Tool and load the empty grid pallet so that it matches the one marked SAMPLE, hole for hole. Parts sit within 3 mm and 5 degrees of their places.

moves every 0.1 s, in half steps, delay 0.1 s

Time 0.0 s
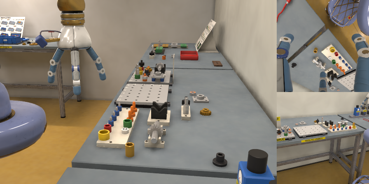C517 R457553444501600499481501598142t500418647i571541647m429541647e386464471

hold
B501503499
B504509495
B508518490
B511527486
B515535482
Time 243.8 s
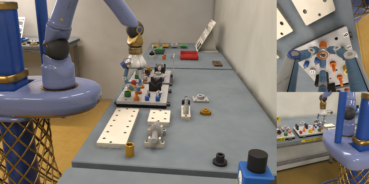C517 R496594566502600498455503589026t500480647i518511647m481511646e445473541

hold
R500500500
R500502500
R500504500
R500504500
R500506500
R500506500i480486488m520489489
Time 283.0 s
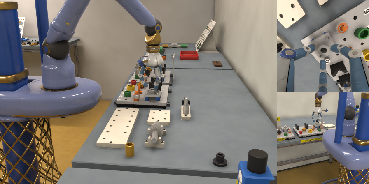C517 R515592569501600500463500593049t500468646i528516646m472516647e458480538

R500494474500504500500
R501498473500512500500
R500500472499518502500
R500498467499522502500
R499498466500524500500
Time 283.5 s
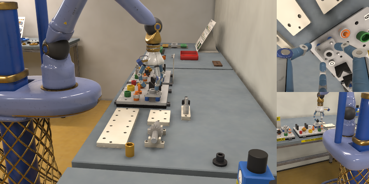C517 R514591562501600500470500595063t500461647i534520646m466520647e455479536

R499500466500524500500
R500500464500526500500
R503500464500526500500
R500498464500526500500
R500500462498528499500
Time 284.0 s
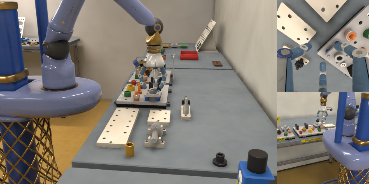C517 R515591553501600500494500600063t500461647i534520646m466520647e453479534

R498500460498528499500
R497500462500528500500
R497498462500530500500
R497498459499530502500
R498500458499530502500
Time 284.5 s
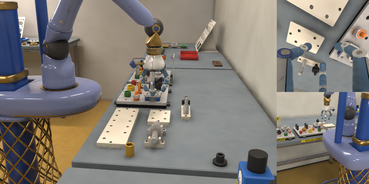C517 R514590543501600499521500598063t500461647i534520646m466520647e451478533

R501502457500530500500
R501500457500530500500
R501500457500530500500
R499500456500530500500
R499498456500530500500
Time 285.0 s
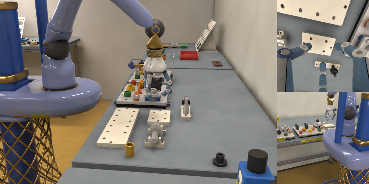C517 R514591531500600499547500588063t500461647i534520646m466520647e450478531

R498498458500532500500
R499500459498532499500
R501500457498530499500
R504498457500530500500
R502498458499530502500
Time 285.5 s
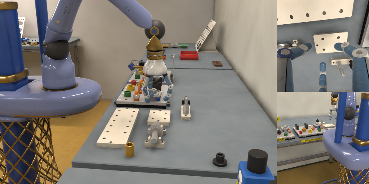C517 R515590520501600499571500570063t500461647i534520646m466520647e450479529

R500500462499528502500
R500500462500528500500
R498500460500530500500
R497500459498528499500
R495500461498528499500
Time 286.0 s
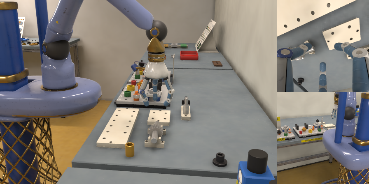C517 R515590509500600499588501548063t500461647i534520646m466520647e451481526

R497498462500528500500
R497500462500526500500
R499500466500526500500
R499502466500526500500
R500500467500524500500
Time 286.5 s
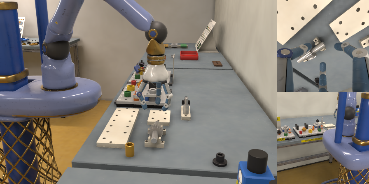C517 R515590498500600499597501524063t500461647i534520646m466520647e451483523

R499500466500522500500
R498500470498522499500
R500502474498522499500
R500500474499520502500
R498498473499520502500
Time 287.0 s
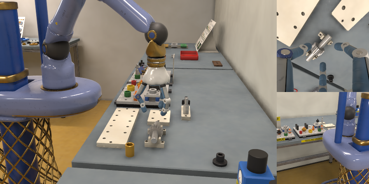C517 R515591490500600499600500502063t500461647i534520646m466520647e452485521

R499498476500518500500
R499502479500516500500
R501508483500510500500
R500514487
R499514492498502499500
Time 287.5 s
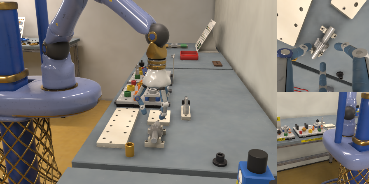C517 R515591484499600500599501487063t500461647i534520646m466520647e454488519

R499514494
R500514497
R500510497
R500504500
hold
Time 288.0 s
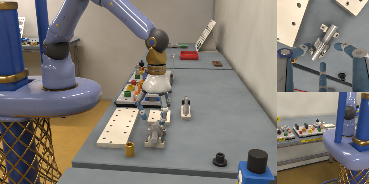C517 R515595482499600499599501486063t500461647i534520646m466520647e455489517

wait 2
R500502500
R500506500
R500510500
R500512500
R500512500
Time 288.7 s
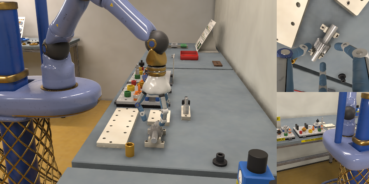C517 R515596482499600499599501486063t500461647i534520646m466520647e455490517

R500510500
R500510500
R498510499
R498510499
R500510500
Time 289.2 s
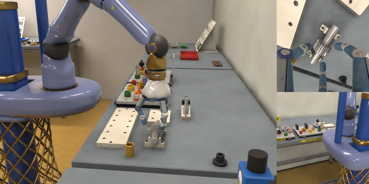C517 R515600482499600499599501486063t500461647i534520646m466520647e456491516

R502510501
R502510501
R500510500
R500512500
R498512499
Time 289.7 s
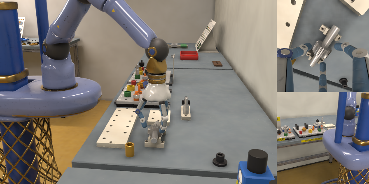C517 R515602482499600499599501486063t500461647i534520646m466520647e457492516

R500510500
R499510502
R500512500
R500512500
R500508500
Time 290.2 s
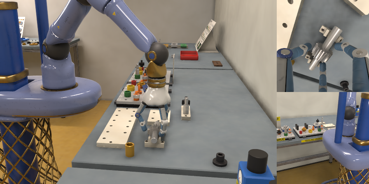C517 R515606482499600499599501486063t500461647i534520646m466520647e458494515

R500506500
hold
Ri502499501
Ri503499501
Rt500505500i498497501m503498500
Rt500506500i497497500m504497500
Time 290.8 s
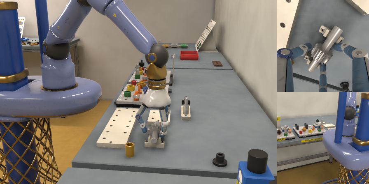C517 R515607482499600499599500486061t500461647i532520647m467520647e459494515

Rt500506500i496496500
Rt500506500i496497500m504497500
Rt500506500i496497500m504497500
Rt500501500i495497500m504498500
Ri495497500m504498500
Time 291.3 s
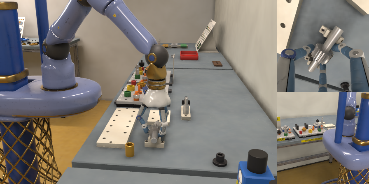C517 R515607482499600499599501486047t500469647i527516647m472516647e459494515

Rt500500499i495497500m504497500
Ri495497500m504497500
Ri495496499m504497500
Ri494496500m505497500
Ri494496499
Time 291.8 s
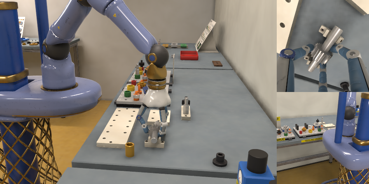C517 R515607482499600499599500486042t500467647i523514647m476514647e459494515

Ri494496499m505496499
Ri499498499m506496499
Rt500503499i495495498m504496498
Rt500515495i481487490m518488491
Rt500526489i468480479m530481480
Rt500531485i463477471m536478473
Ri465478472
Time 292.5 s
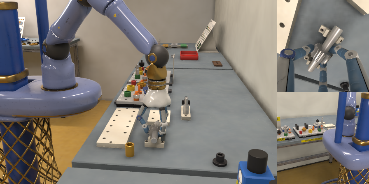C517 R515607482499600499599500486036t500469646i519513647m480513647e459495515

hold
hold
Rt500528487i465477472
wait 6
R499496502
R499492502
R497488500
R498484499
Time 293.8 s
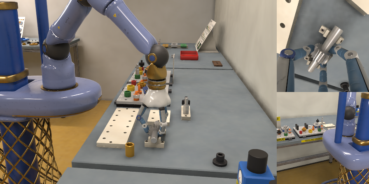C517 R515607482499600499599501486035t500470646i518513647m480513647e459494515

R500482500
R500482500
R500480500
R500482500
R499484502
